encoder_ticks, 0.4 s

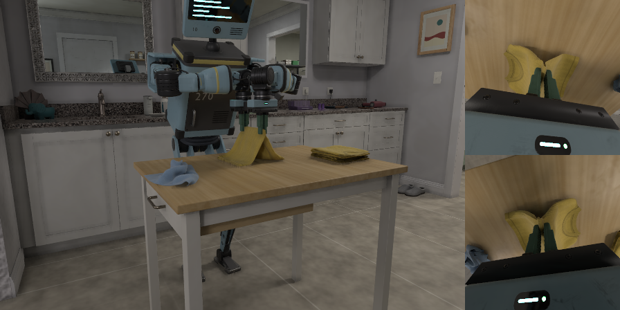R joints 105 14 -85 103 80 -95 87, 428 0 885, 0 0 -100, -2 100 0, 8. L joints 106 6 -80 69 -104 94 63, 566 5 885, 0 0 -100, 3 -100 0, 9. Torso joints 404. Base. Camera 1597 -646 1017, -88 44 -18, 45 89 -1
3247,2212,1084,3224,2954,971,3034,8,3252,2122,1142,2837,868,3122,2763,9,404,0,0,2048

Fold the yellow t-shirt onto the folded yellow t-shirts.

3287,2205,1126,3226,3004,927,3041,8,3295,2118,1166,2838,898,3166,2767,8,404,0,0,2048
